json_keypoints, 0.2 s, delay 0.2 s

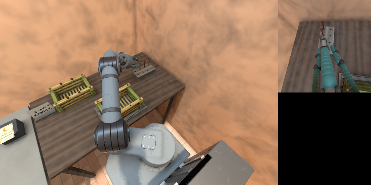R 662 -337 159, 21 -73 -65, -74 -56 38, 45. Base. Camera -1 125 858, 48 -35 -80, -59 -80 0
{"arm": {"points": [636.2, -249.5, 237.8, 685.6, -318.6, 147.0, 637.4, -354.9, 171.8]}, "base": [0.0, 0.0, 0.000]}

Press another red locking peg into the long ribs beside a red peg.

{"arm": {"points": [653.3, -277.7, 237.1, 707.4, -343.2, 146.3, 661.7, -382.7, 170.9]}, "base": [0.0, 0.1, 0.000]}
